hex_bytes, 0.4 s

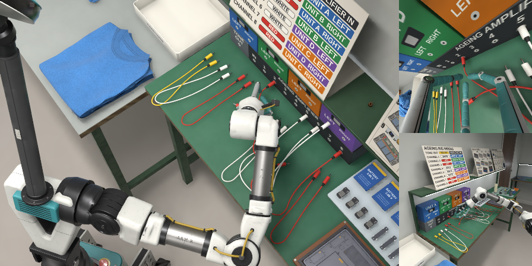R 40 1772 1043, 18 67 72, -15 74 -66, 14, tips 0 -13 199, 12 6 199, -11 7 199. Base. Camera 1829, -8 89 46, 100 9 0

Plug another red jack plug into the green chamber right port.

7E38887757E656459EEA9800800800800800800800800800800800800
